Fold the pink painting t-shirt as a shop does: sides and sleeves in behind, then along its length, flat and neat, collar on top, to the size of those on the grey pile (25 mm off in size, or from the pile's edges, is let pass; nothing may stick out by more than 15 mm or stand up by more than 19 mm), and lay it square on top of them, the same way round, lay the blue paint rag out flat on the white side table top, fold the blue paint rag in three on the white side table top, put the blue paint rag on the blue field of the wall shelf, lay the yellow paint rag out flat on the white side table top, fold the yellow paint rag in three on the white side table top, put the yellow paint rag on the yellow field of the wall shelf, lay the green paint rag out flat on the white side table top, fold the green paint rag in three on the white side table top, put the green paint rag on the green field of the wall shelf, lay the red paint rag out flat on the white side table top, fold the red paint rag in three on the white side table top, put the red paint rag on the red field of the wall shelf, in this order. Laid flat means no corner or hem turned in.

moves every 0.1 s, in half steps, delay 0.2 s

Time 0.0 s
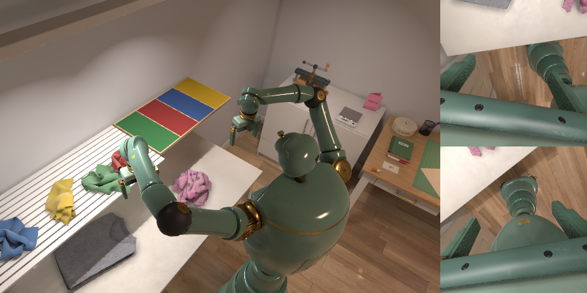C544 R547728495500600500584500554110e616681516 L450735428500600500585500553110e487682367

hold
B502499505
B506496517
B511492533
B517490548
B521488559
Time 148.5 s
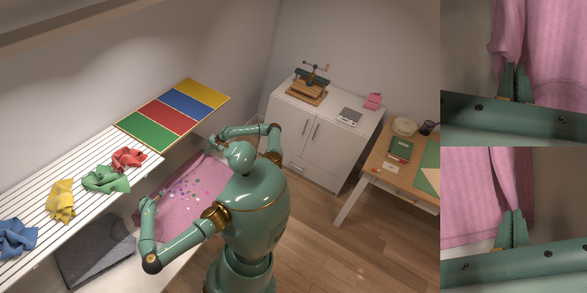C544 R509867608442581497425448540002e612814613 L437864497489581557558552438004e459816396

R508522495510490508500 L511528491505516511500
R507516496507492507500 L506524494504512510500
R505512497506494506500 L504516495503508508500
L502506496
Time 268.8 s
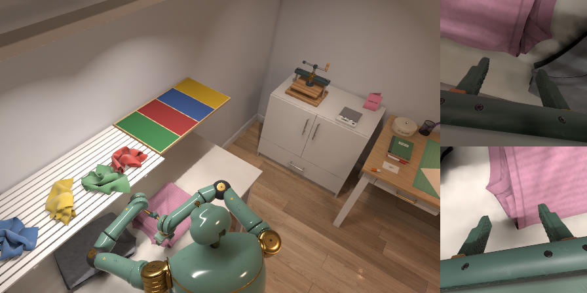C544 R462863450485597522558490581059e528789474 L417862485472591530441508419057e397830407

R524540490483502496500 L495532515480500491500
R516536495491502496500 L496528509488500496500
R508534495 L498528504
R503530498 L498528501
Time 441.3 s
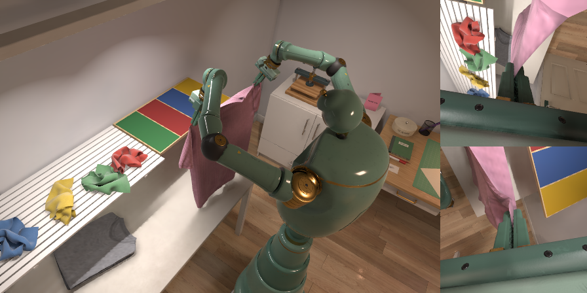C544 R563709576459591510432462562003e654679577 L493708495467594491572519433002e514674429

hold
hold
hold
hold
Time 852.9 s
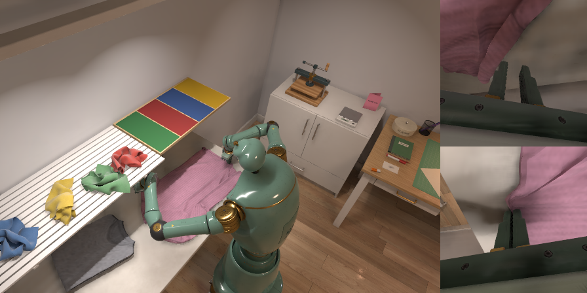C544 R548876596508599511443514419002e610815618 L420864525468590529415486450013e460822443

L527520544486514481500
L524524539487512482500
L520532532492508486500
L512538523
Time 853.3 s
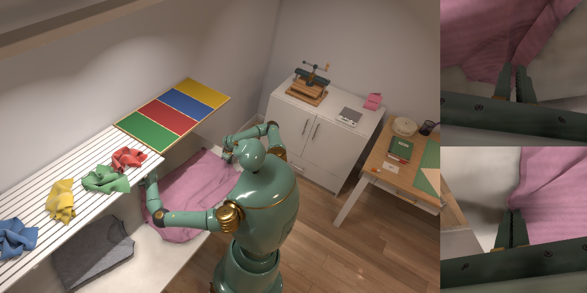C544 R548876596508599511443514419002e610815618 L425868534483596522409493459009e461821455

L506536513
L500526504501500502513
L493512500
L488504496500500500527
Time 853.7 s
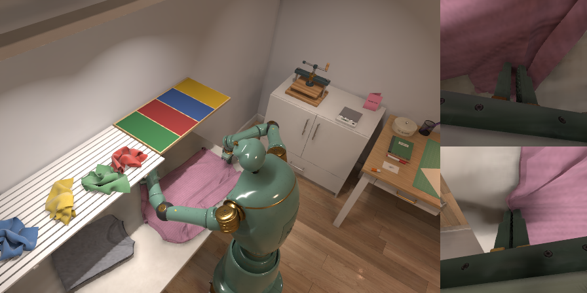C544 R548876596508599511443514419002e610815618 L428876540490598518407497463009e464823464

L487502494
L484502493500500500513
L483500492
L483500492498500501514
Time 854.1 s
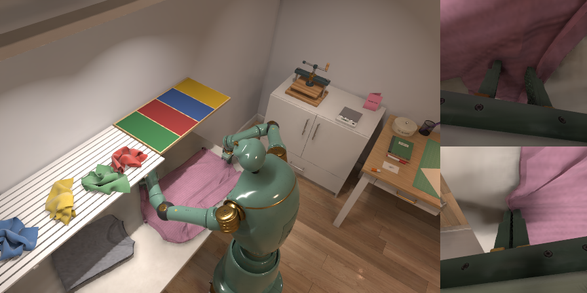C544 R548876596508599511443514419002e610815618 L426877539490598518407497463036e464824464

L484500493
L484500493501498502514
L486498492501498502500
L486500492499500503514
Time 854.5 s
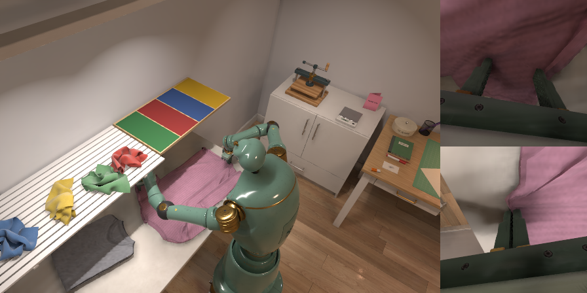C544 R548876596508599511443514419002e610815618 L422877538490598518407497463076e464823465

L485500495
L487500494500500500514
L486500492
L487498494498500501497
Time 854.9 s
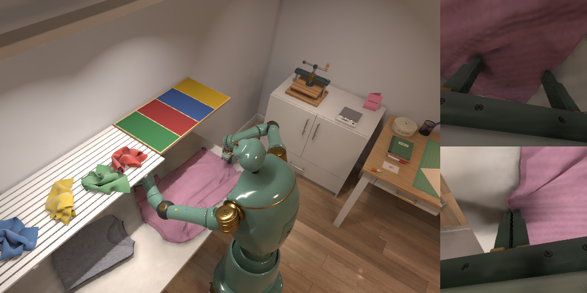C544 R548876596508599511443514419002e610815618 L419877537489598518407497462091e464822466

L491484496499500503500
L496470498501500502492
L506456494
L513450490
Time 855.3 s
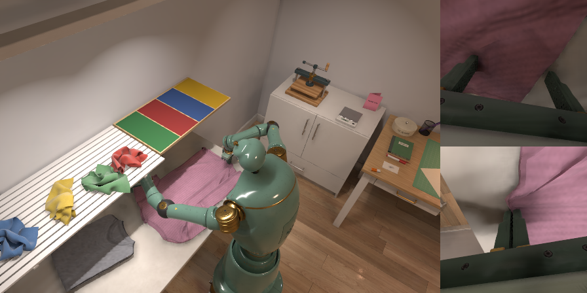C544 R548876596508599511443514419002e610815618 L417875536489598518407497463094e464821466

L509466492
hold
hold
hold
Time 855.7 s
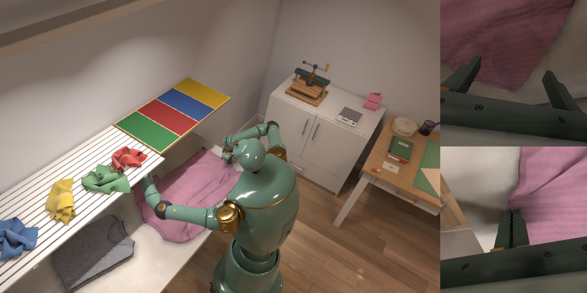C544 R548876596508599511443514419002e610815618 L418867534489598519407497463094e462819462

R502502499500500500515 L500498504504498502496
R503506501500500500531 L498496508510494505488
R505502504 L494496513515490509500
R506492506500500500506 L490496518521490511492
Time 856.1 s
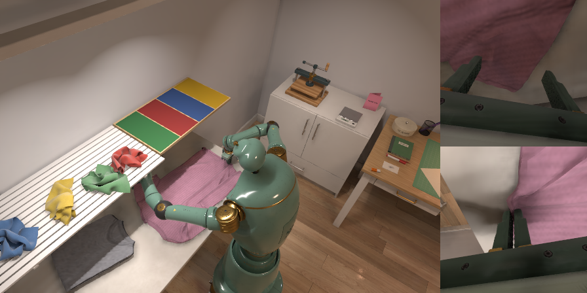C544 R548876596508599511443514419017e610815618 L418867535488597520408497462090e462819462

R501470506 L489494521524490511500e497510473
R494450509501500502507 L489494521525488513492
R465456524505504511500 L491496520523486514500
R438474544507506522500 L490496518523488514492
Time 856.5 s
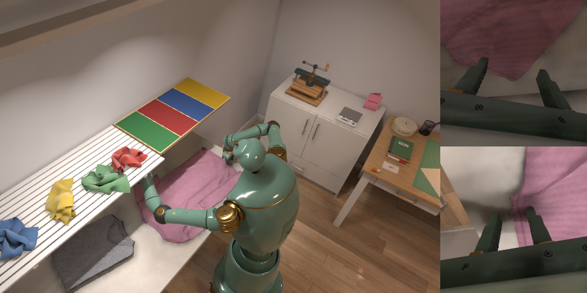C544 R548874597508599511443514419039e611814619 L416866539479593532411496454074e462821457

R425482554507506526500 L491496520524488511500
R423480555508508528500 L491496520525488513491
R425480554508508528500 L490494518525488513500
R426480551508506528500 L492494517524488511497
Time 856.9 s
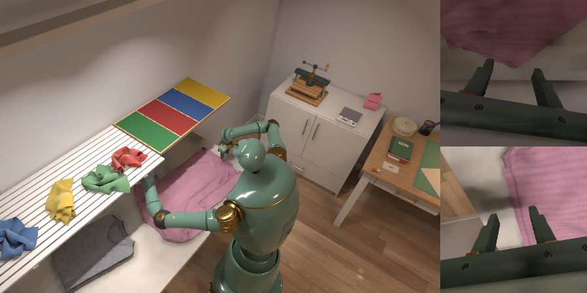C544 R535866607493599516437508422046e608813619 L413865544465582546417497444049e462826452

R422480553509506530500 L492496514518490510500
R421482554509508530500 L494496509511494507500
R422482556509508530500 L499496506508498505500
R427482553508506528500
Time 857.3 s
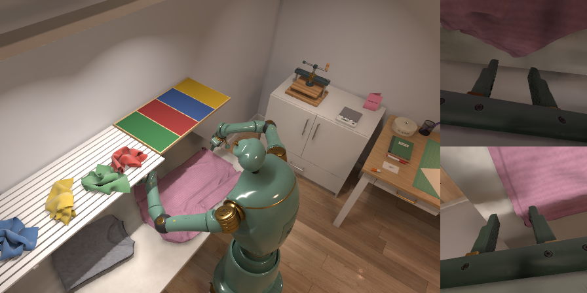C544 R520862617477595521433500426046e605814619 L412865547456572554422499438046e463829450

R455486533506504517500 L502500499500500500500
R486494511
hold
hold
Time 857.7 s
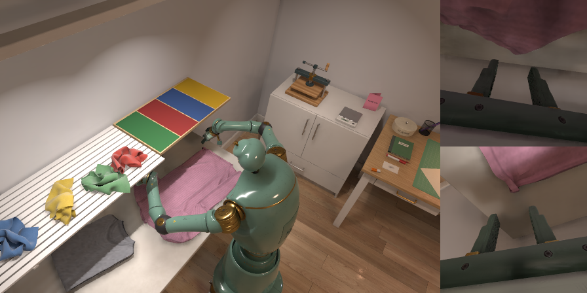C544 R506859628463589527430492429046e599817618 L411865547454569556422499437046e464830450

R498500497500494500503
R497502492500486496494
R497506488501478490500
R498508485501472490496
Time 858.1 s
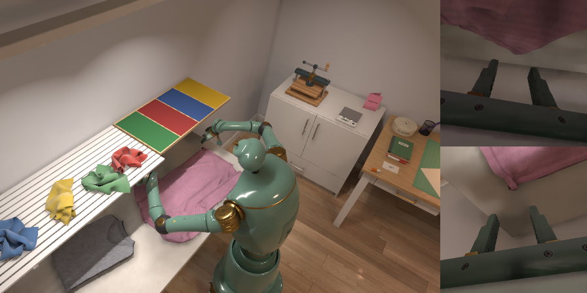C544 R506859627462589526433492427044e599817618 L411864547454570555422499437046e464830450

R499508484500470488500
R500508486500470488495
R499508487500470488500
R499510484502468487496
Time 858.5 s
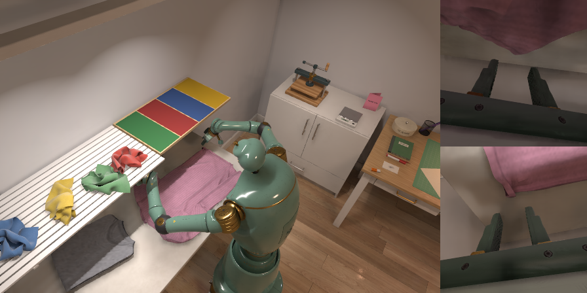C544 R505861625464591520446497416036e597817618 L411864547454570555422499437046e464830450

R500510486502468487500
R499508487500470488495
R499508487500470488500
R500508486500470488496
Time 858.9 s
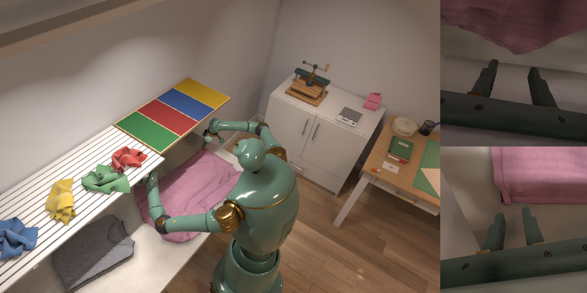C544 R505864621470595511471502404022e594818617 L411864547454570555422499437046e464830450

R500510486502470487500
R500510486502468487496
R502508487500470488500
R500508486500470488496
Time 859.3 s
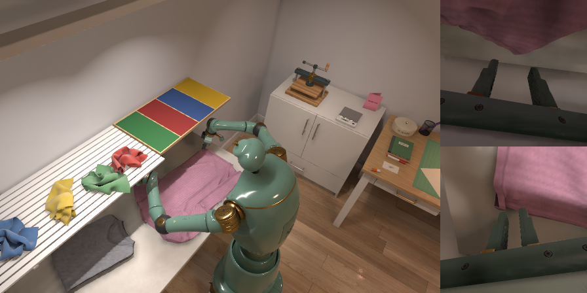C544 R504866618477597506494504400014e589818616 L411864547454570555422499437046e464830450

R502512487502470487500
R502516487502472487500
R502526487499480491500
R502536487500488496500
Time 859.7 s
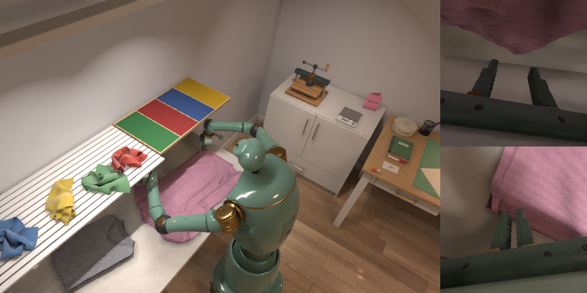C544 R505868616484599502515504401009e586819615 L411864547454570555422499437046e464830450

R501536490
R501528494500500500513
R499514503
R498504513500500500519
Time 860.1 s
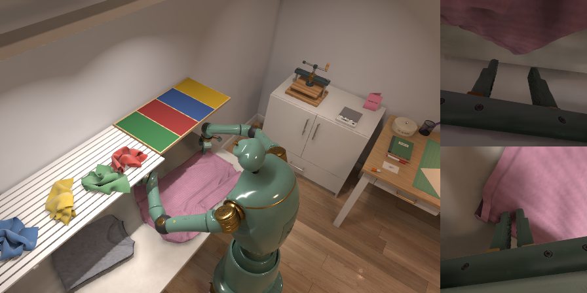C544 R505875613489599500526503403009e584822614 L411865547454570555422499437046e464830450

R498500515
R498498515500500500514
R496498517
R496498517501500502515
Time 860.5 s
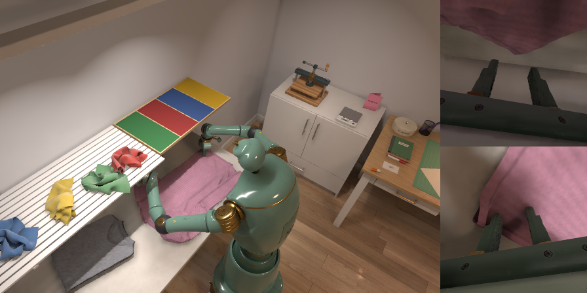C544 R504877615489599500525503403037e583823613 L411864547454570555422499437046e464830450

R496500517
R498500515500500500514
R495498515
R495496515500500500515
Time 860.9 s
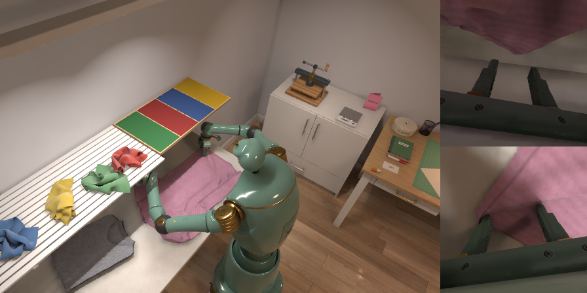C544 R503877619488599500526503403066e582823613 L411864547454570555422499437046e464830450

R498498515
R500496514501500502490
R497482511
R497468507502500499470e494478506
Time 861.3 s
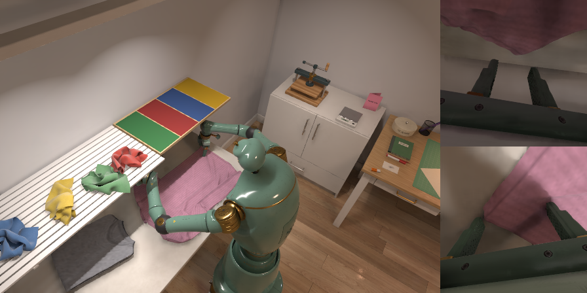C544 R502877623489599500526503403094e581823613 L411865547454570555422499437046e464830450

R499456506
R501452506 L499498498
R502466503
hold
